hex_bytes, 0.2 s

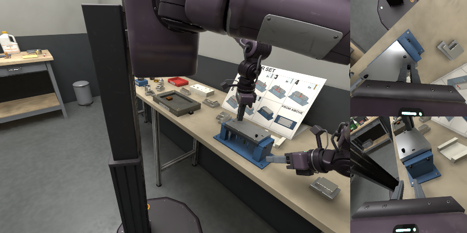R 346 444 483, -50 57 65, 87 28 42, 26. L 286 394 692, 1 100 0, 14 0 99, 9. Base. Camera 510, 0 49 87, 100 -1 0

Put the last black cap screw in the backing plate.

800800800800800800C3F7FC7FD813800800800FFF800800800
